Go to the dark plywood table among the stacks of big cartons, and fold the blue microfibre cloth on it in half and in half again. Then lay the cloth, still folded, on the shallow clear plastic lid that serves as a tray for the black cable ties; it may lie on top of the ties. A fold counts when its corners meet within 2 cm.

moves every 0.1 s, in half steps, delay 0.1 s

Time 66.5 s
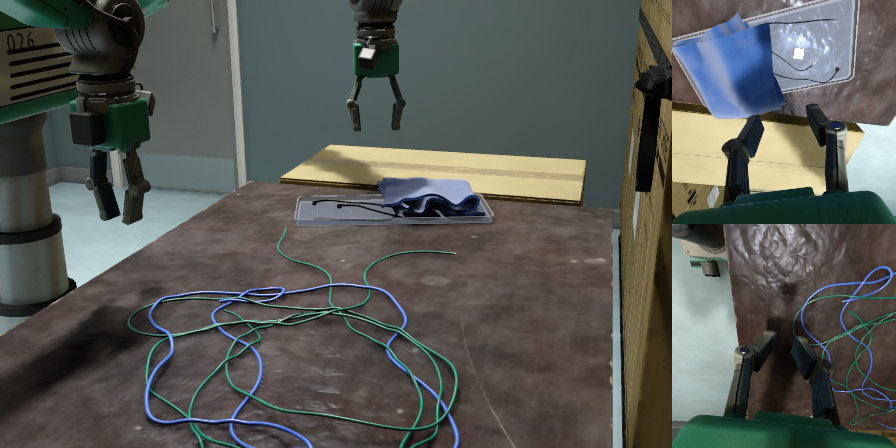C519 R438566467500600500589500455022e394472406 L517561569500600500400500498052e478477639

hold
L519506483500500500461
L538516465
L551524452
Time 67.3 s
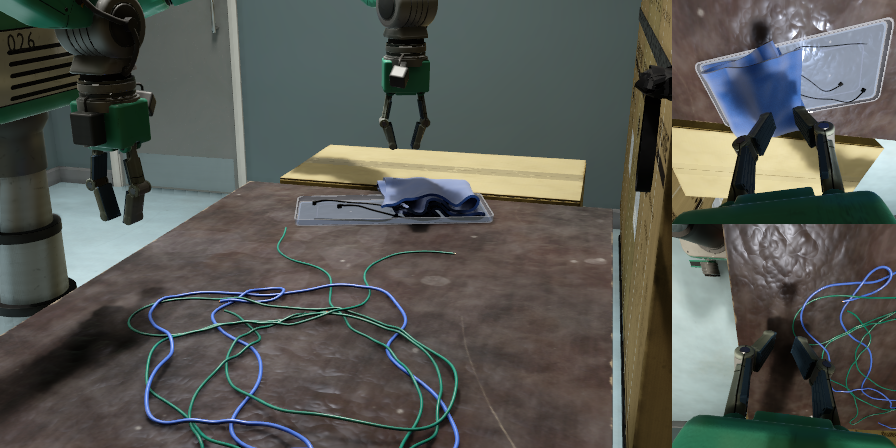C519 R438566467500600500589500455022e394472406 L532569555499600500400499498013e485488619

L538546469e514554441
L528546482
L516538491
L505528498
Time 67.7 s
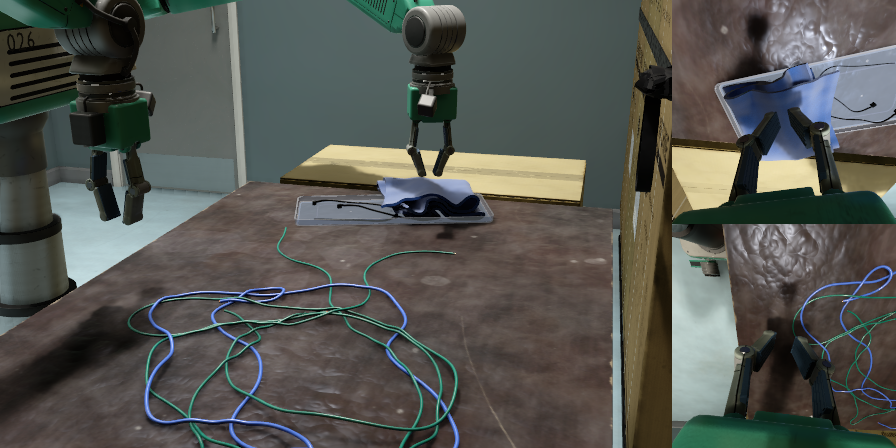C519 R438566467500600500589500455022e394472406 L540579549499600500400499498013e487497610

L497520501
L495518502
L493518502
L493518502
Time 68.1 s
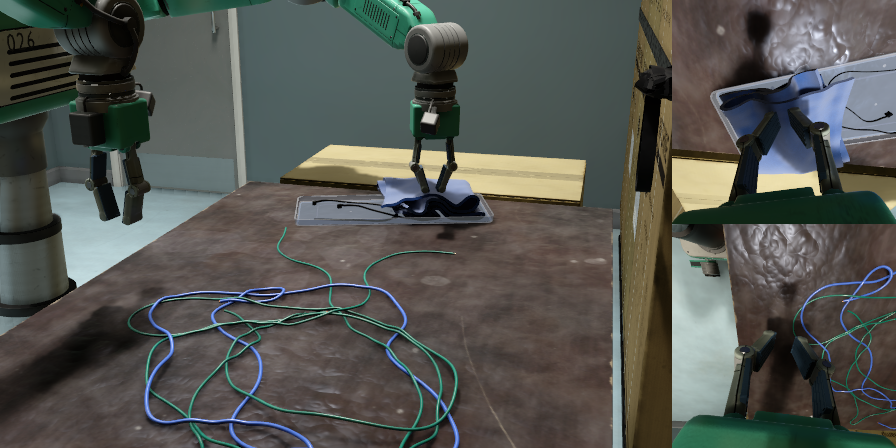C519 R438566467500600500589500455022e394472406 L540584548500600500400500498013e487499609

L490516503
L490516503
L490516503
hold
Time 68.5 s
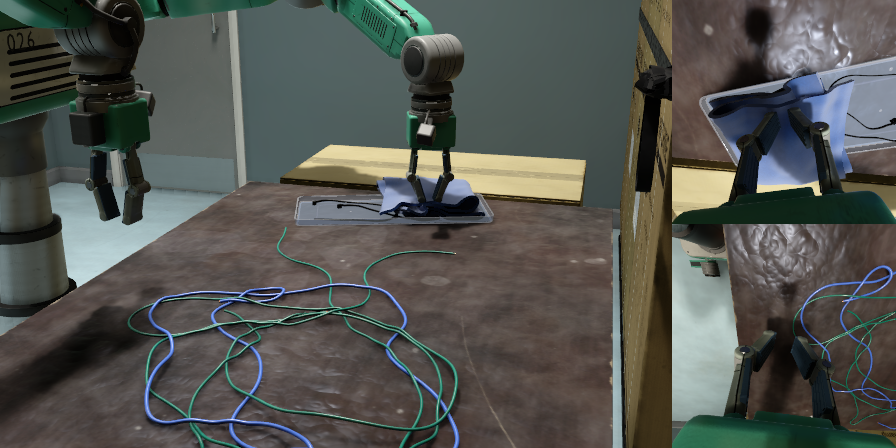C519 R438566467500600500589500455022e394472406 L538588548500600500400500498013e487500609

hold
hold
hold
L503498503
L508492503
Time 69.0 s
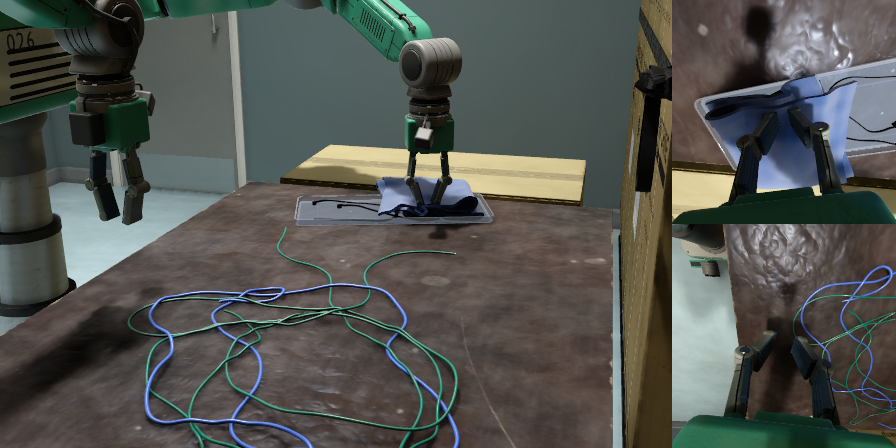C519 R438566467500600500589500455022e394472406 L538588548500600499400500498013e487500609

L509490503
L511490504
L512490502
L510486501
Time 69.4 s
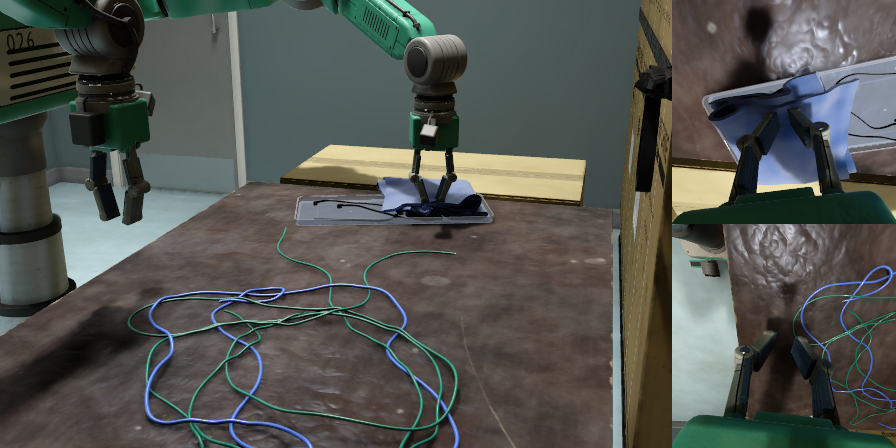C519 R438566467500600500589500455022e394472406 L541587549500600500400500498013e487501608

L506474500
L503460499e499494496
L491454490e499490496
L477460481
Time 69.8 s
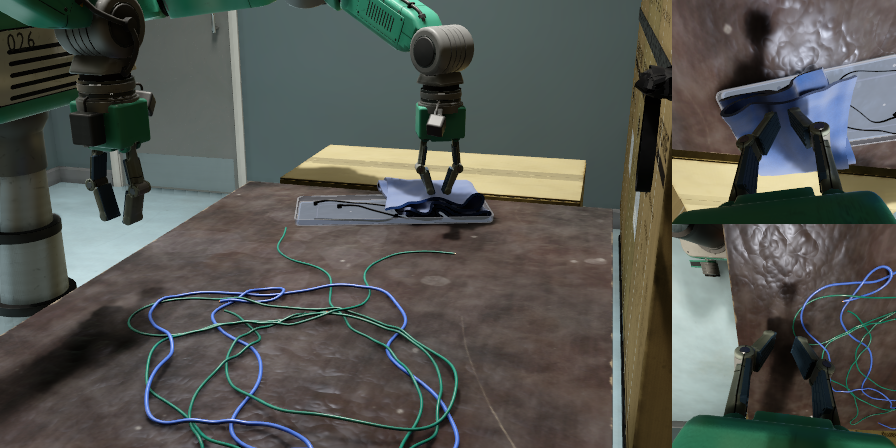C519 R438566467500600500589500455022e394472406 L542581548500600500400500498013e487498608

L468470470
L461478465
L464484468
L473488475
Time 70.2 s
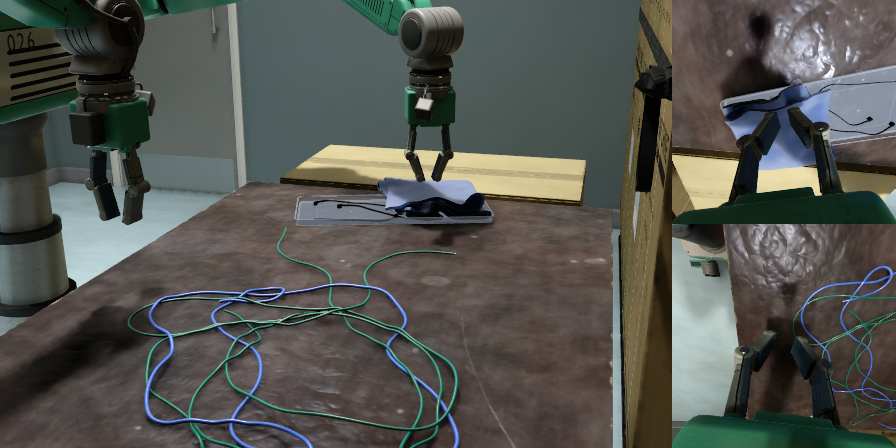C519 R438566467500600500589500455022e394472406 L535576541500600500400500498013e486493606

L483494488
L492496497
hold
hold
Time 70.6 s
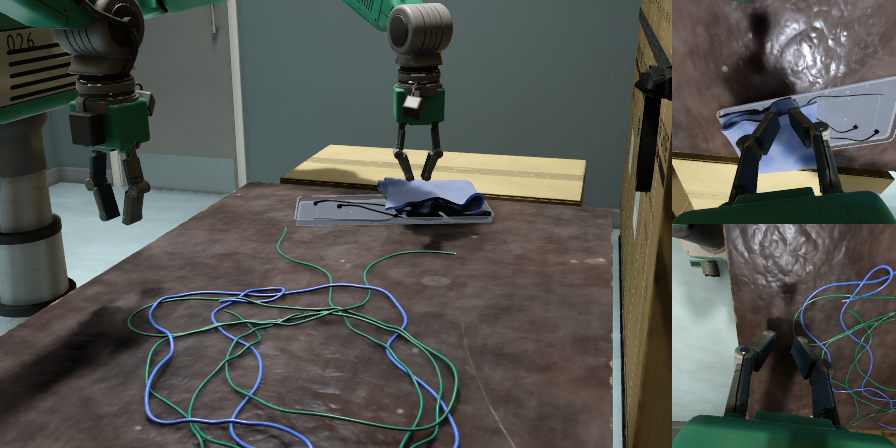C519 R438566467500600500589500455022e394472406 L533575538500600500400500498013e485493605

L499508504487500500487
L497518503475500500500
L498524506468500499500
L498524506468500499500
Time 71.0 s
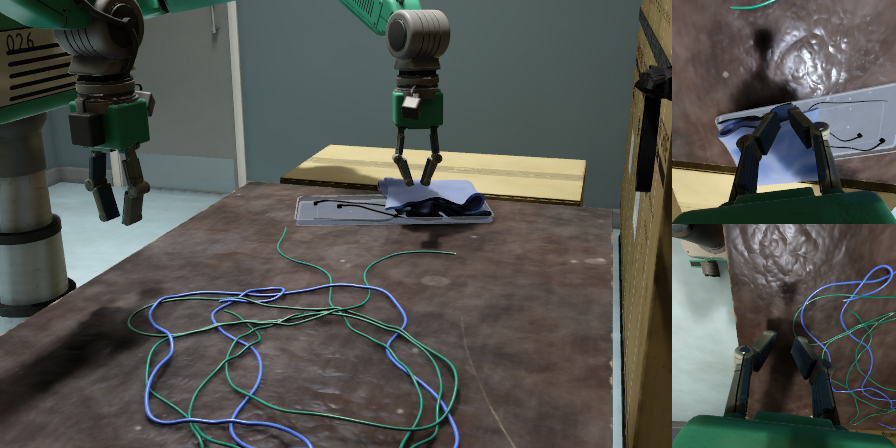C519 R438566467500600500589500455022e394472406 L532578538500599485400500498000e487495612

L496524505477500500500
L495524502487500500500
L495528502494500500500e504530506
L497528503e504530501
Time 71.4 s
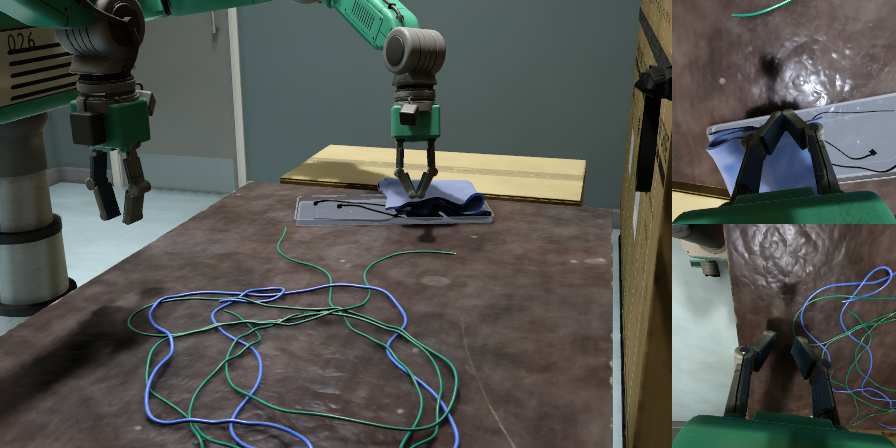C519 R438566467500600500589500455022e394473406 L532584539500597474400500498000e487500618

L497524508
L497518508
L497510508
hold
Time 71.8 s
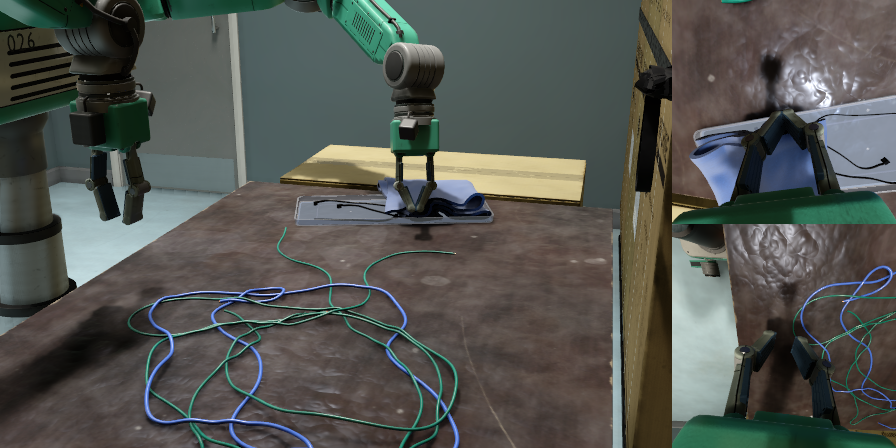C519 R438566467500600500589500455022e394473406 L532589540500596474400500498000e488503619

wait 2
L497500501
hold
L490500503
L484498503
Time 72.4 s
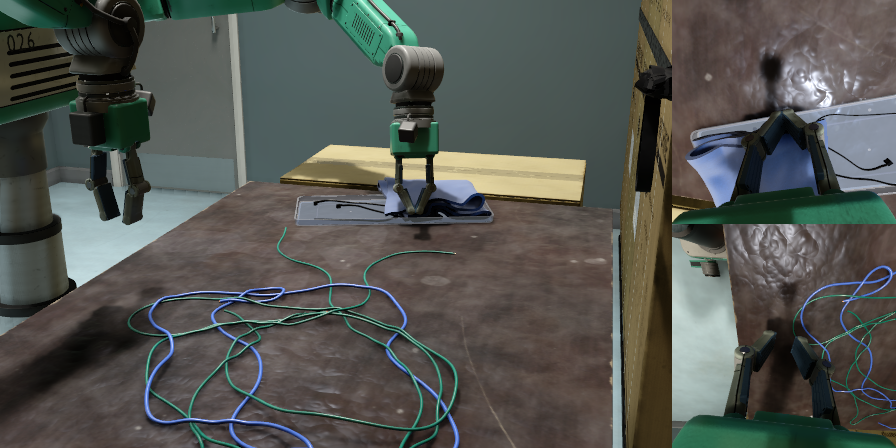C519 R438566467500600500589500455022e394473406 L532590540500596474400500498000e488503619

L482498504
L482498504
L488498504
hold
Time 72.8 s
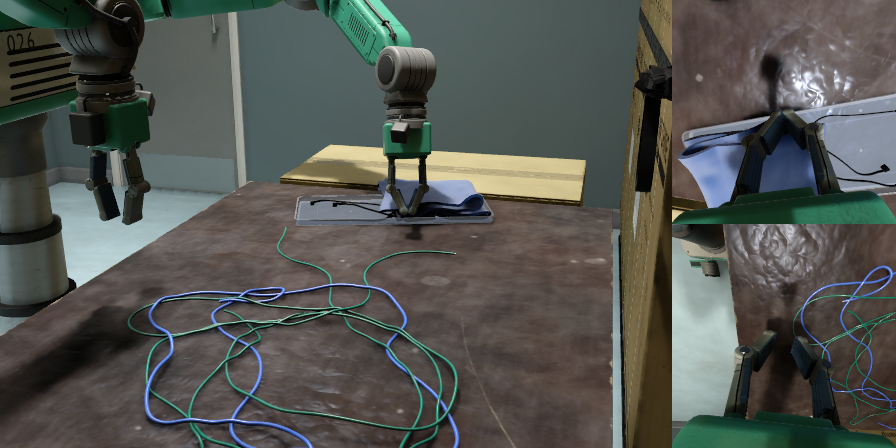C519 R438566467500600500589500455022e394473406 L528590540500596474400500498000e487501620

hold
hold
L491496501
L487496502
L491494501
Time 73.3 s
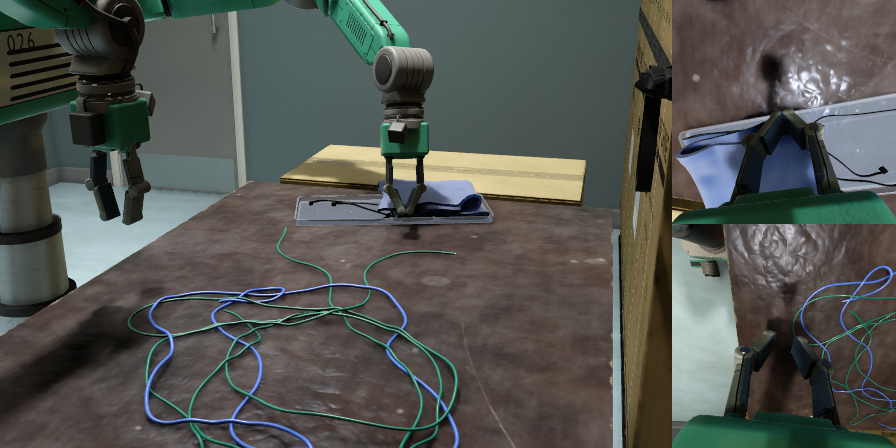C519 R438566467500600500589500455022e394473406 L528590540500596474400500498000e487501621

L496490501
L498484493
L498478489502500501500
L498468487508500501500
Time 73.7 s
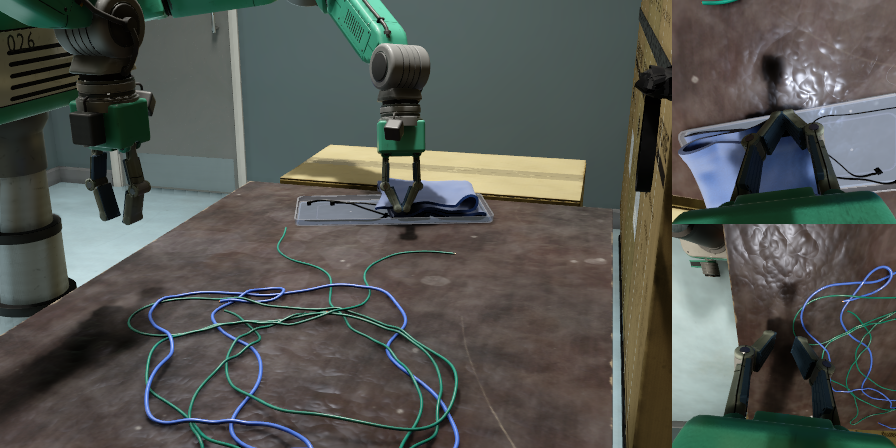C519 R438566467500600500589500455022e394473406 L527588539500596474400500498000e487499620

L500460489515500499500
L501456496522500499500e497478454
L504452501525500500500e496482452
L504454506525500500500
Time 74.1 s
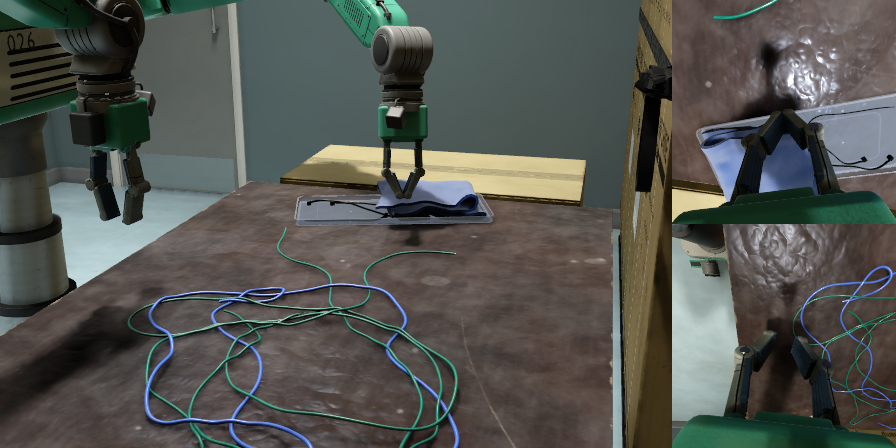C519 R438566467500600500589500455022e394473406 L527580538500599486400500498000e486493612

L506462508523500500500
L502476507515500501500
hold
hold
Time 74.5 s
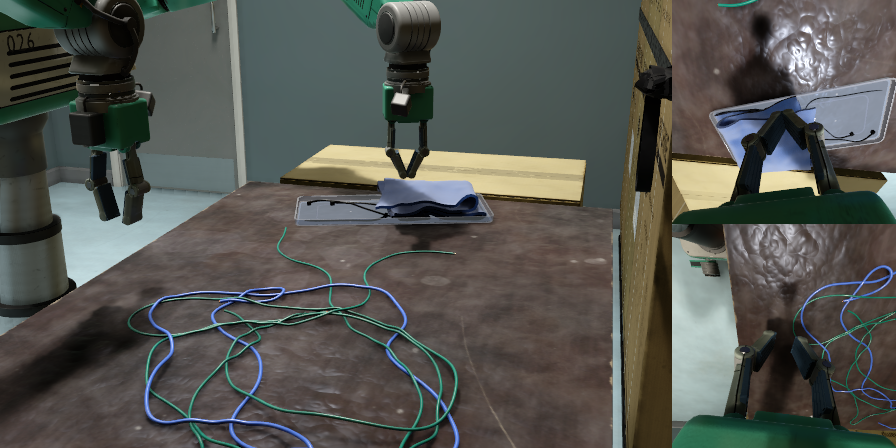C519 R438566467500600500589500455022e394473406 L528574538500600499400500498000e485490607

hold
hold
L501510515500502500524
L503524529500506500500
L503532535500508500500
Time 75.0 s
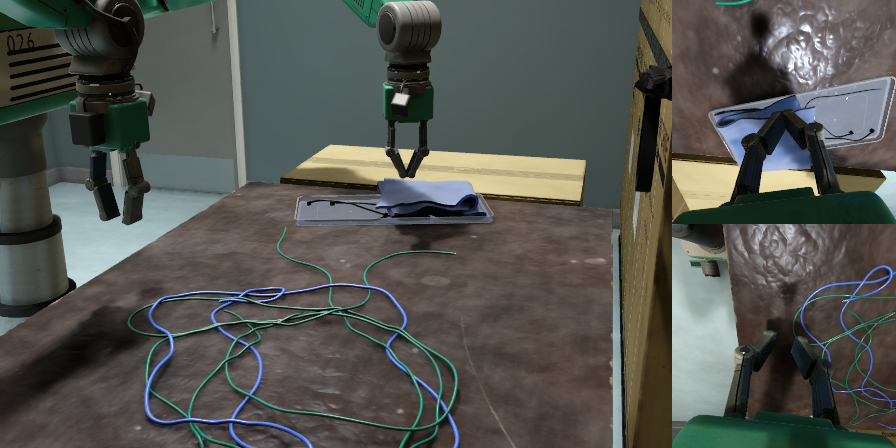C519 R438566467500600500589500455022e394473406 L529575540500600500400500499000e485491608

L501534532500508500500
L500536525500506500500
L500538517
L499538508501502498500e505530498
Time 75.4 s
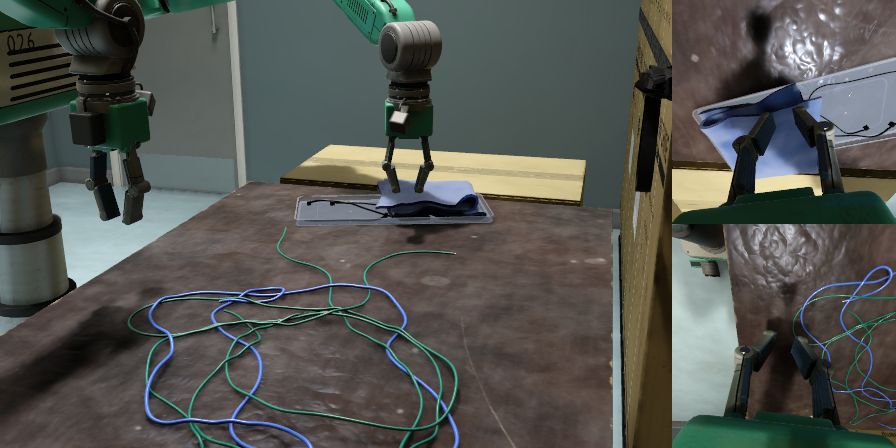C519 R438566467500600500589500455022e394473406 L529584546499600500400499504024e486495611

L499532502
L497516501
hold
L497500503
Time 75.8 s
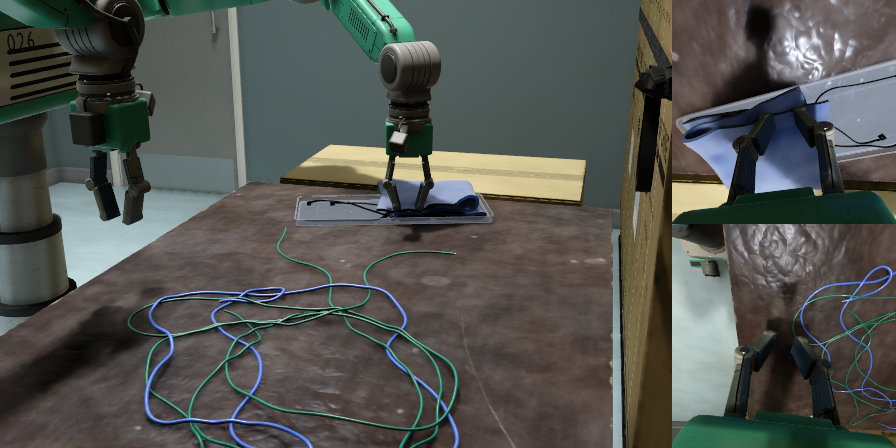C519 R438566467500600500589500455022e394472406 L530589546500600500400500505024e487498610

hold
L499500502499500502490
L497500501499500502490
L497502503500500500490
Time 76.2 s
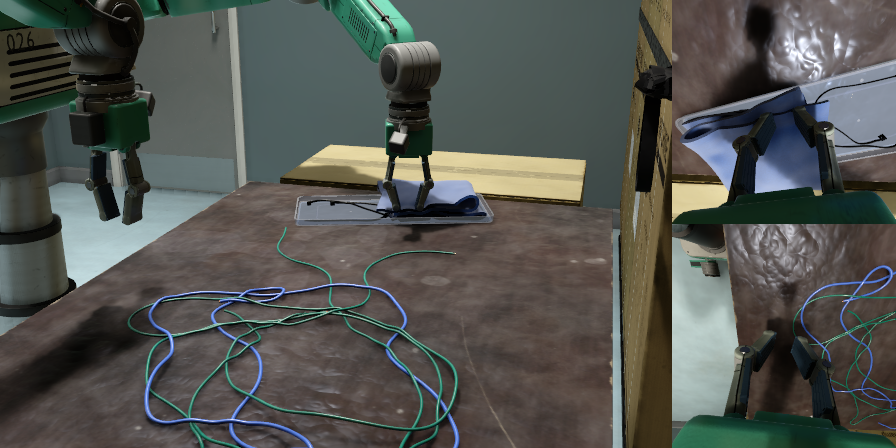C519 R438566467500600500589500455022e394472406 L530589546500600500400500505024e487498610

hold
L497500503500500500490
L497500501500500500493
L497500501500500500494
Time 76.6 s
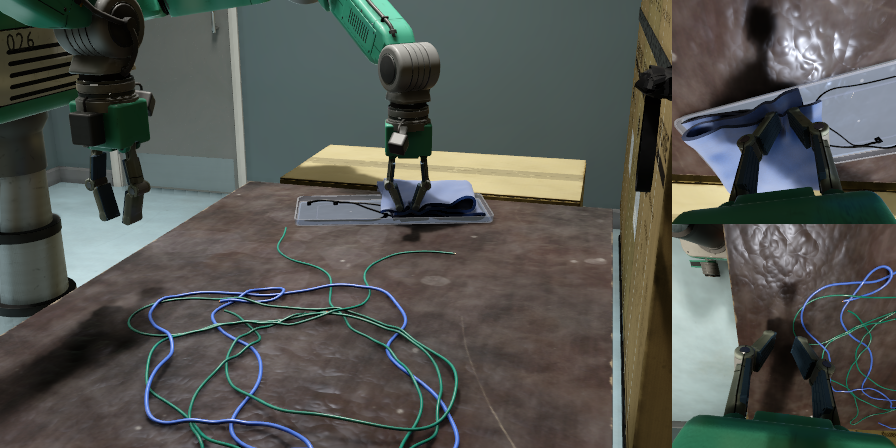C519 R438566467500600500589500455022e394472406 L530589546500600500400500505007e487498610

hold
hold
L500488500
L501478496
L505476493500496500490
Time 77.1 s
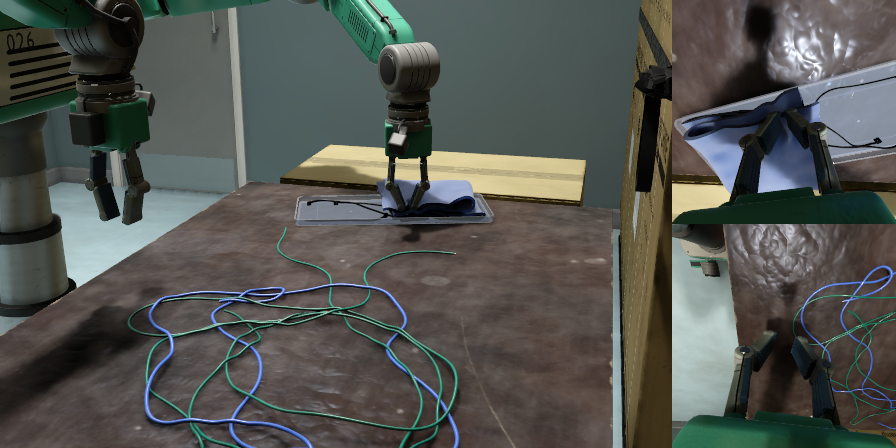C519 R438566467500600500589500455022e394472406 L530589546500600500400500505005e487498610

L510478491500492500500
L515486488498488499500
L517494487498484499500
L513506492500486500500
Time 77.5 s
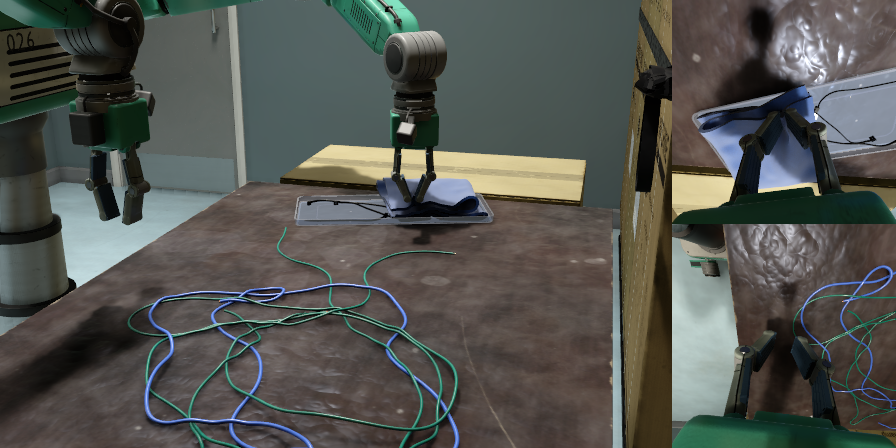C519 R438566467500600500589500455022e394472406 L532585543500600500400500498005e487497606

L510510495500492500500
L504508499
hold
hold
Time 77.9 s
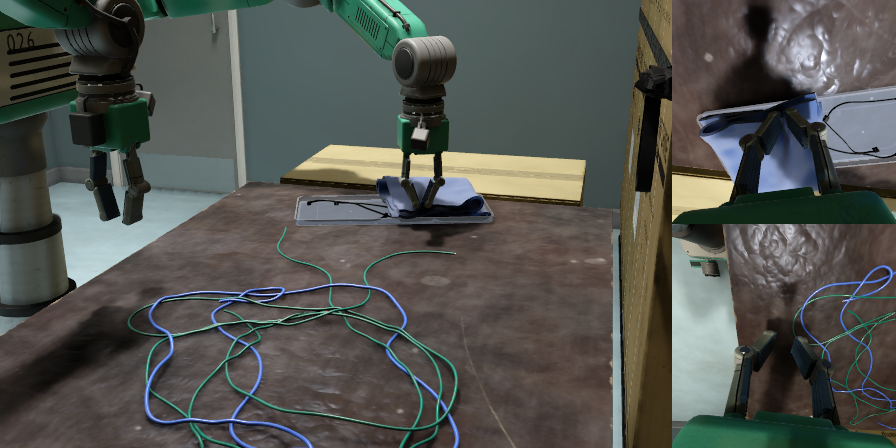C519 R438566467500600500589500455022e394472406 L535587542500600500400500493005e487499604

hold
hold
hold
hold
L497496501
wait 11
L499500504
L499502504
L495500507
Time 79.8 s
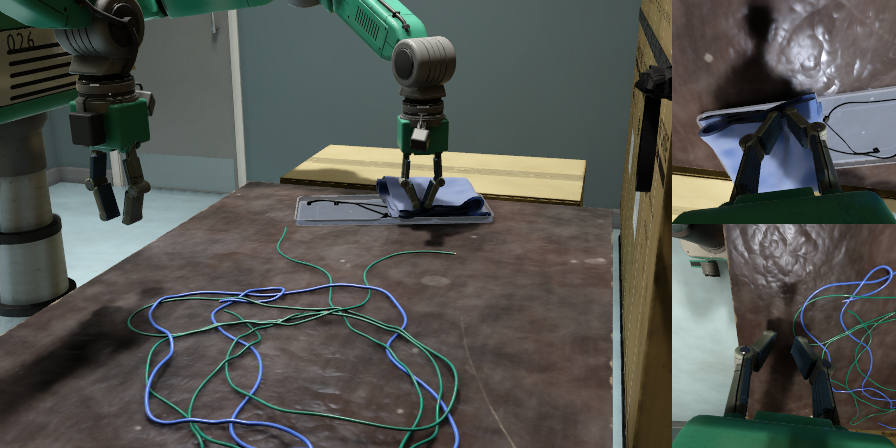C519 R438566467500600500589500455022e394472406 L535587542500600500400500493005e487499604

L494498511
L495494509
hold
L499494502
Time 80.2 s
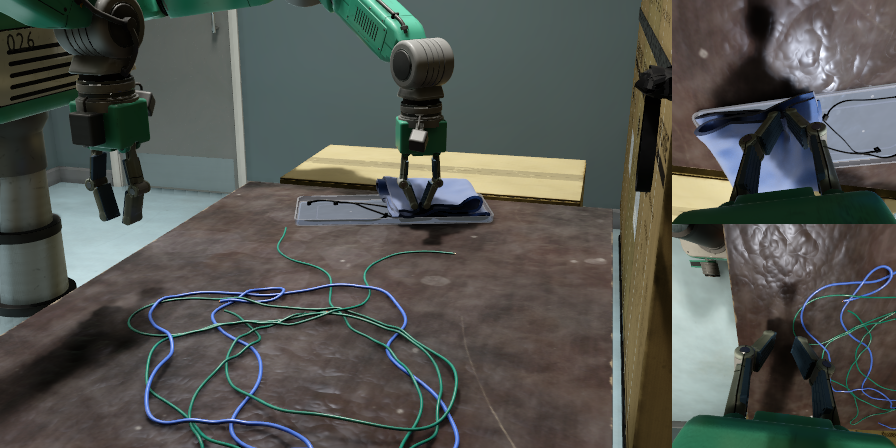C519 R438566467500600500589500455022e394472406 L534587543500600500400500493005e487499606

hold
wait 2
L497496503500500500517
hold
hold
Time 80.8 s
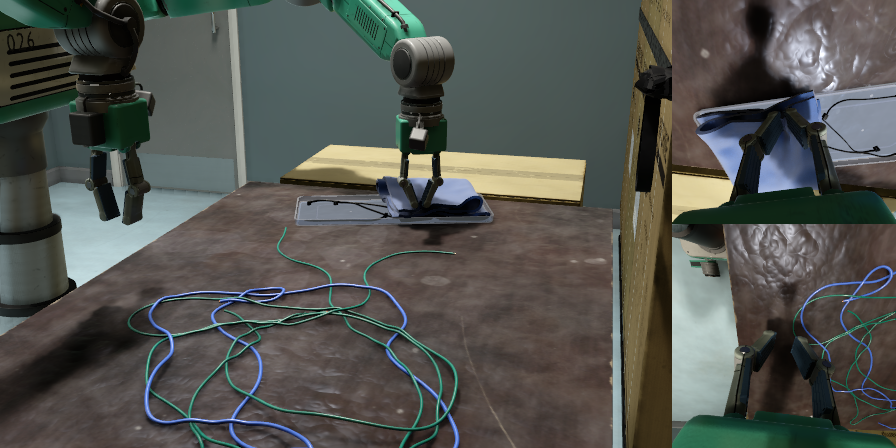C519 R438566467500600500589500455022e394472406 L534587543500600500400500493005e487498606

hold
hold
hold
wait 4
L499484502
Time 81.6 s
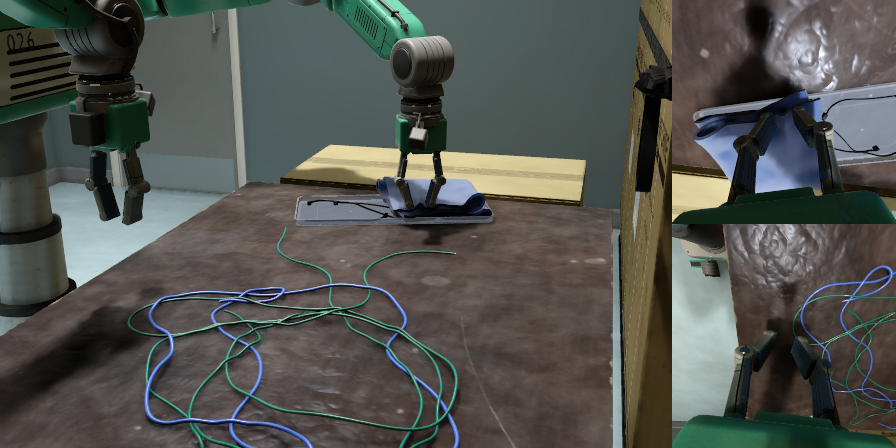C519 R438566467500600500589500455022e394472406 L534587543500600500400500493022e487498606

L499458502e499492502
L492434504
L485428505
L476428507
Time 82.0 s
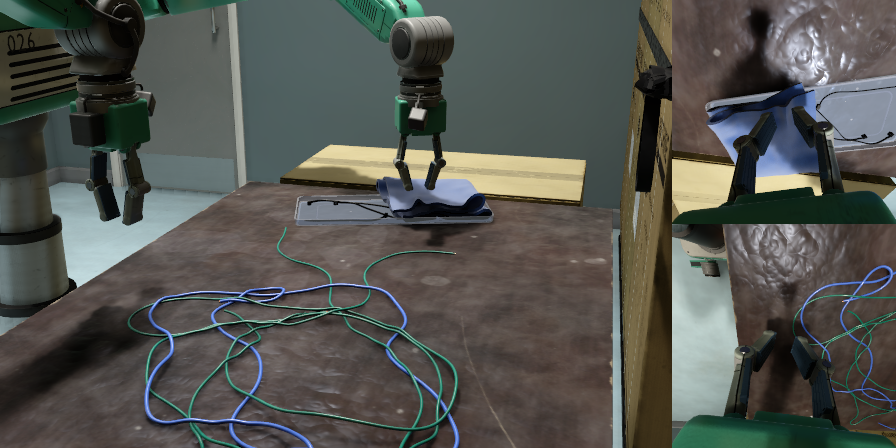C519 R438566467500600500589500455022e394473406 L533576543500600500400500493022e486492608

L464434506
L462442506
L468452508e494476517
L477466505
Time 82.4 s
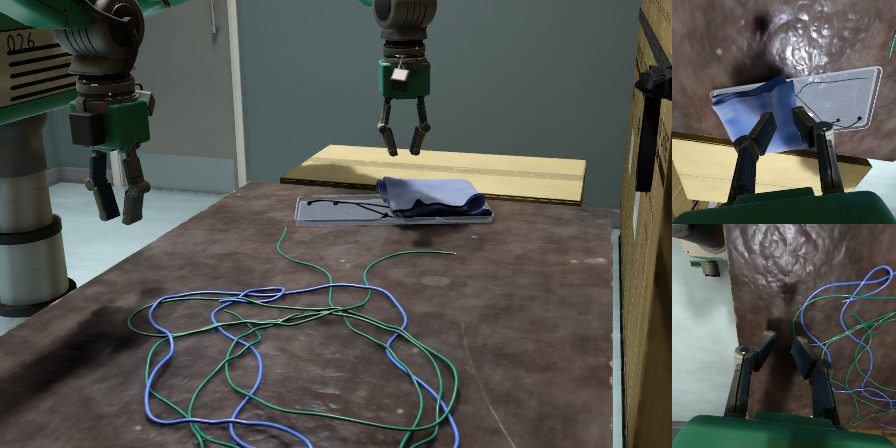C519 R438566467500600500589500455022e394472406 L526564544500600500400500493022e483483613

L490484505
hold
hold
L497498501
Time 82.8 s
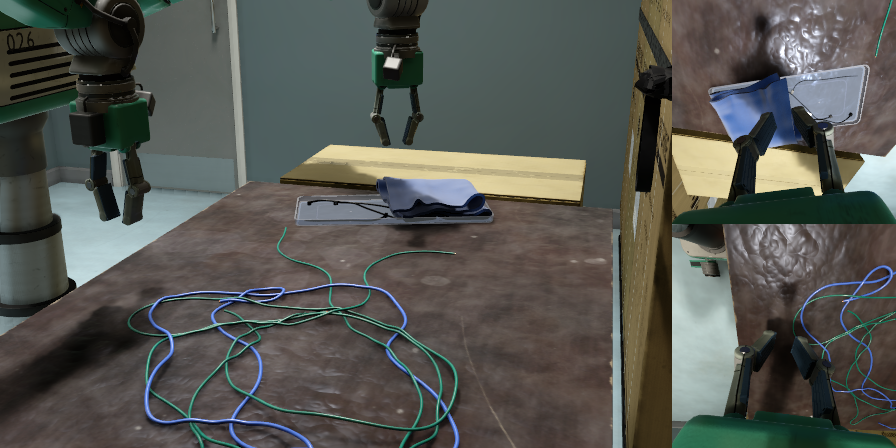C519 R438566467500600500589500455022e394472406 L525562544500600500400500493022e483482614

L498508493500500500478
L502528477
L505546468
L505554462
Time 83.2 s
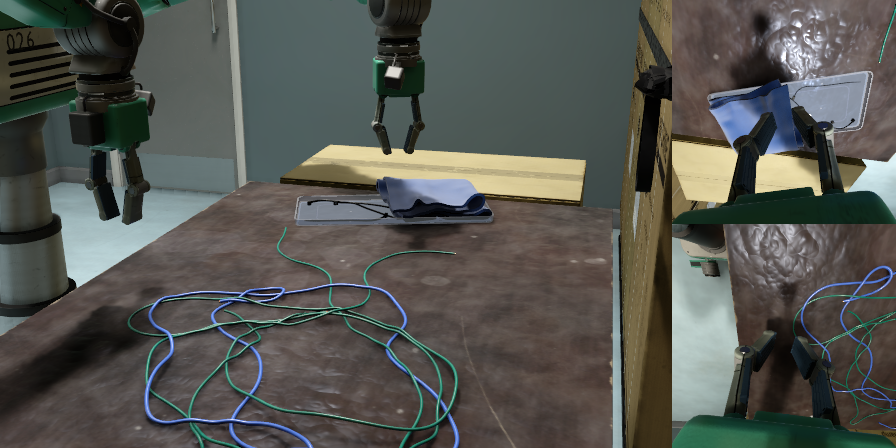C519 R438566467500600500589500455022e394472406 L525568540500600500400500493006e484485609

L504554463
L502556469
L502558475e506554464
L502560482
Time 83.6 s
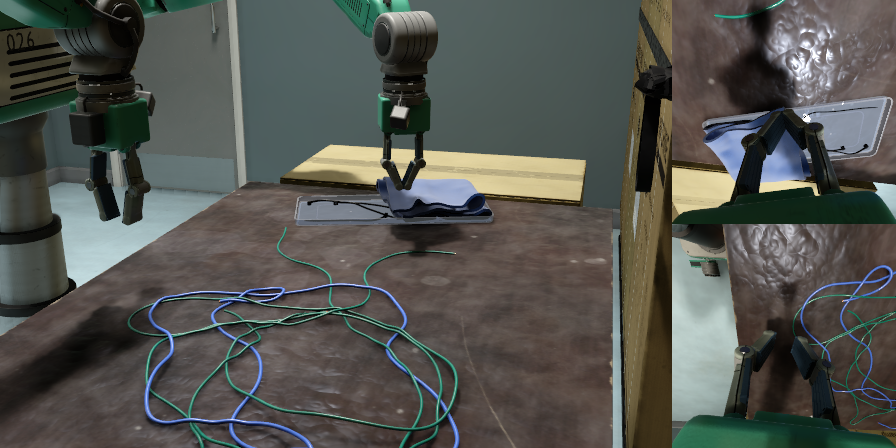C519 R438566467500600500589500455022e394472406 L527581532500600500400500493000e485494600

L501554492
L501544498
L499528502
hold
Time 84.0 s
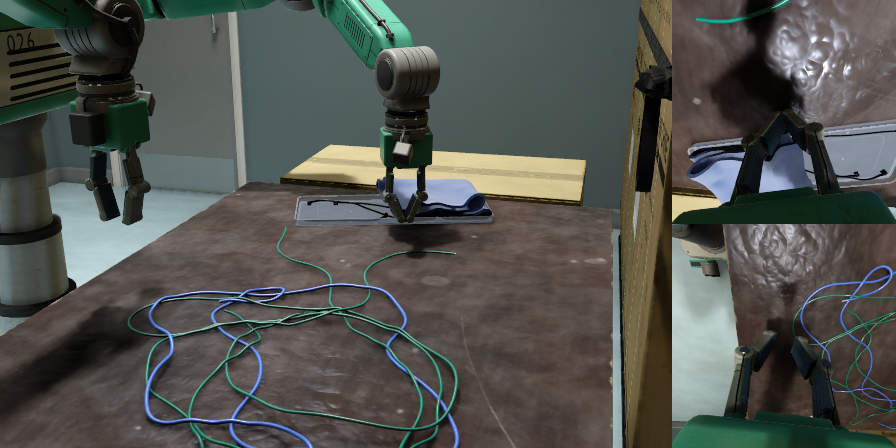C519 R438566467500600500589500455022e394472406 L527591531500600500400500493000e486501597

hold
hold
hold
L501498509
L503498516
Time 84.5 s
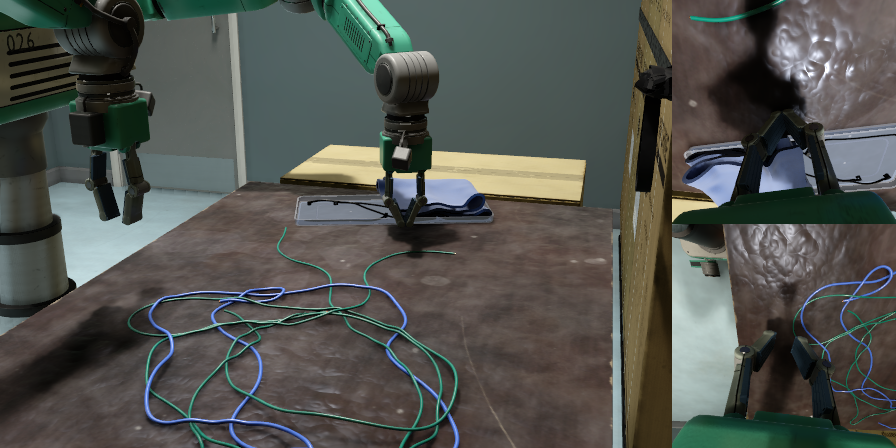C519 R438566467500600500589500455022e394472406 L527591531500600500400500493000e486501597

L503498520
L502496520
L500496513
hold
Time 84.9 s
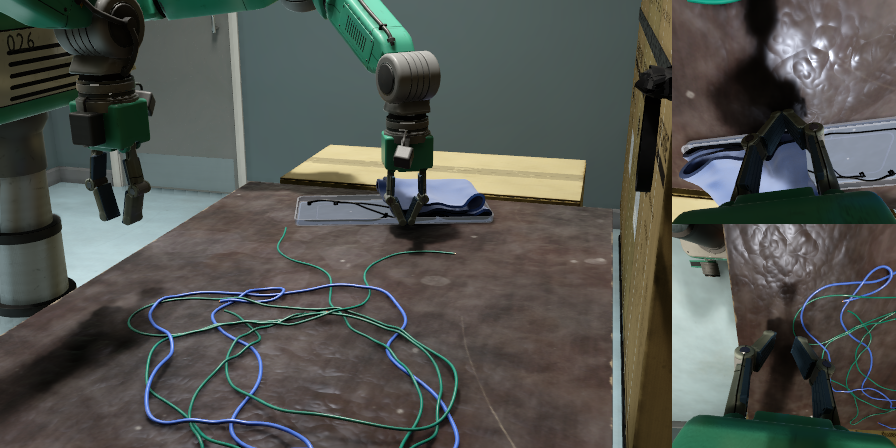C519 R438566467500600500589500455022e394472406 L528591534500600500400500492000e486500599

hold
L498484499
L501468498
L501456503
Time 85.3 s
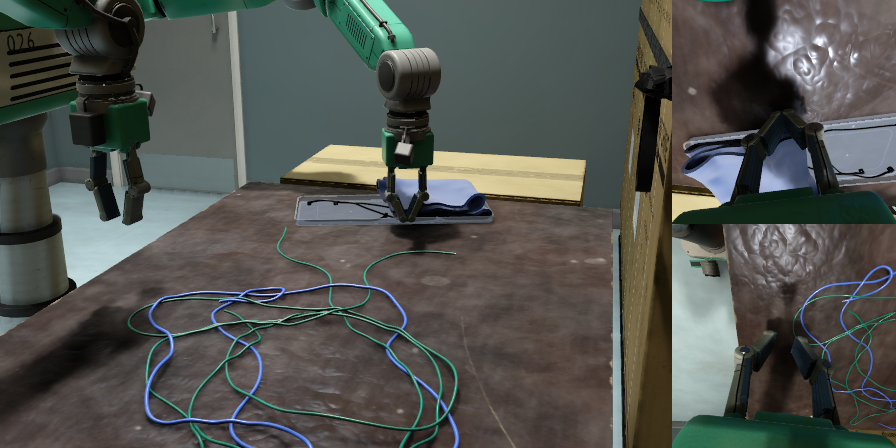C519 R438566467500600500589500455022e394472406 L528588534500600500400500493000e486499599

L502458511e500490511
L507466524
L509480535
L509488539
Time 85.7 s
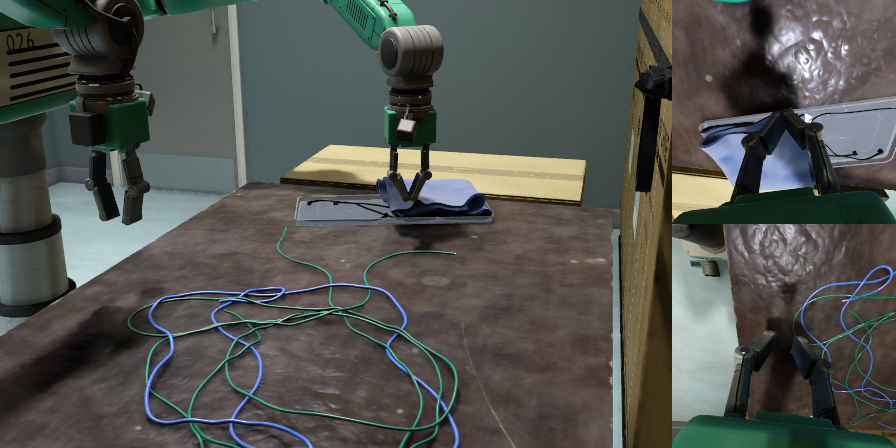C519 R438566467500600500589500455022e394472406 L530582538500600500400500493000e486495604

L508492537
L505496523
L501498509
hold
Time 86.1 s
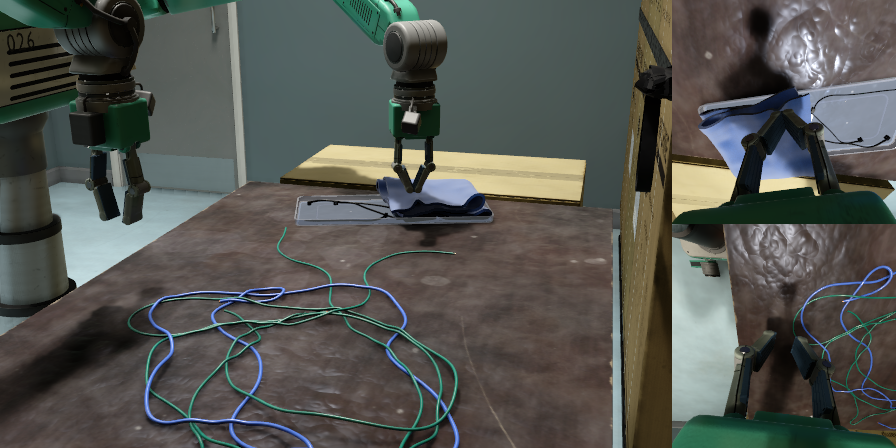C519 R438566467500600500589500455022e394472406 L531581542500600500400500493000e486494608

hold
B500499501
B499492509
B499483521
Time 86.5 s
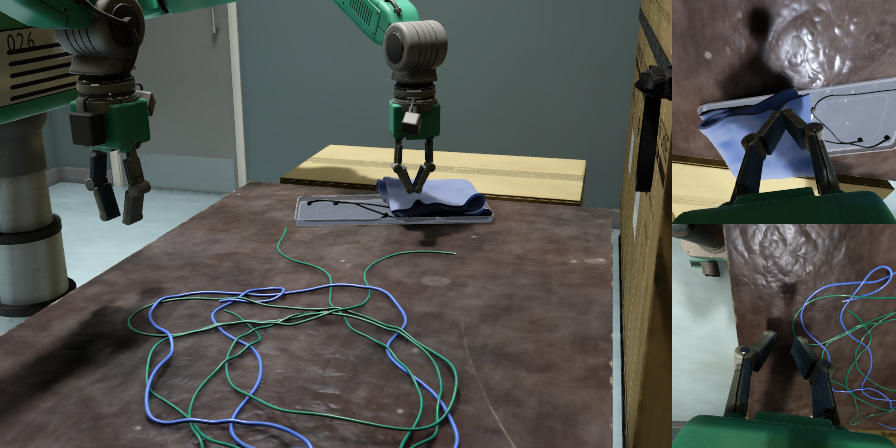C519 R438566467500600500590500456022e395472405 L531581543500600500400500492000e485494607

B499478526
B499484518
hold
hold
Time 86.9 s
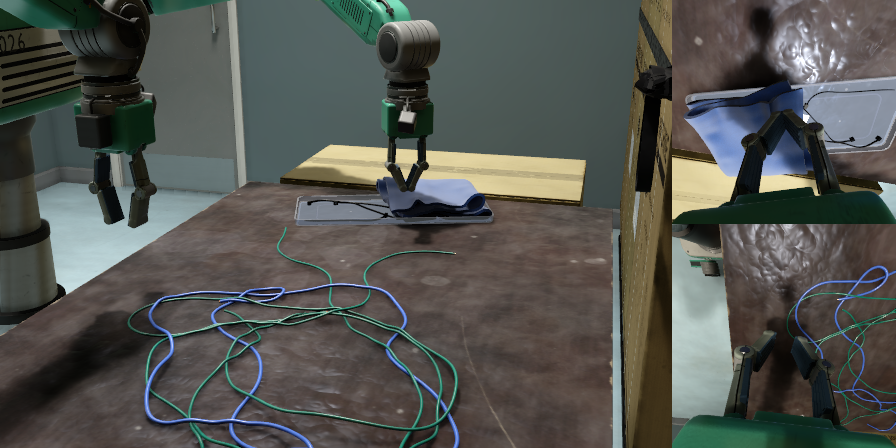C519 R439566462500600500592500460022e400473400 L528581543500600500401500487000e480494607

hold
hold
hold
L496496499
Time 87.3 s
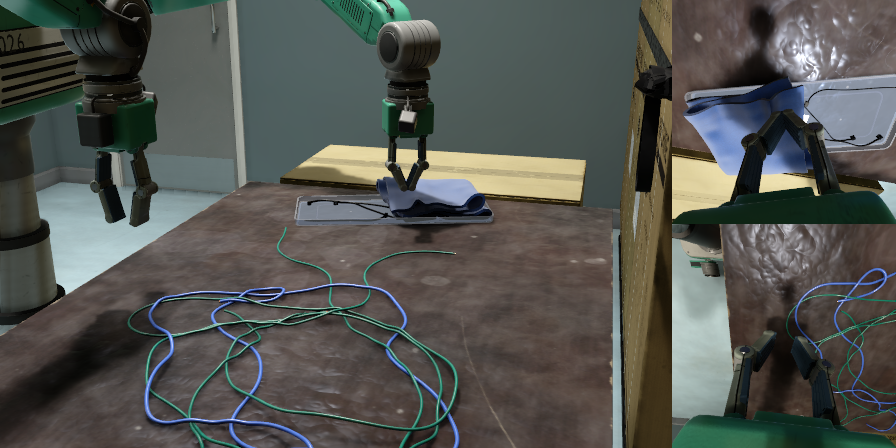C519 R440566465500600499592500460022e401472401 L529581546500600500401500486000e480494608

hold
hold
hold
L499498502500502500525
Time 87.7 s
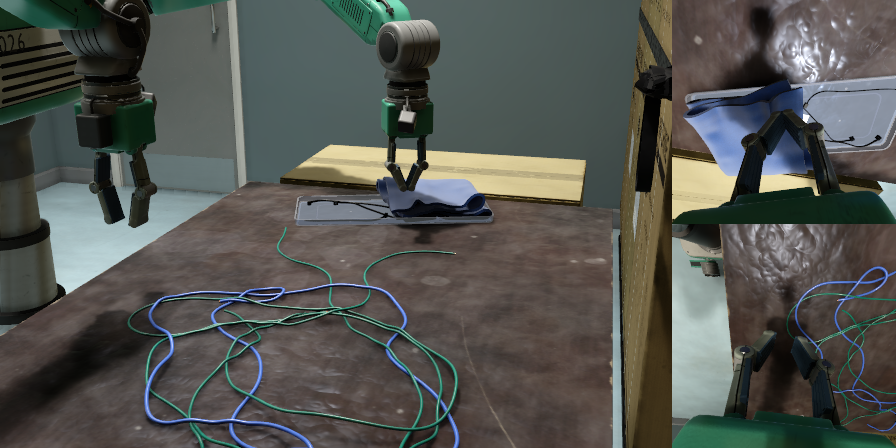C519 R440566464500600500592500460022e400472400 L529581545500600500401500487000e480494607

L504498499500510500500
L512500496500516500500
L517502493500518500500
L515504495500516500500
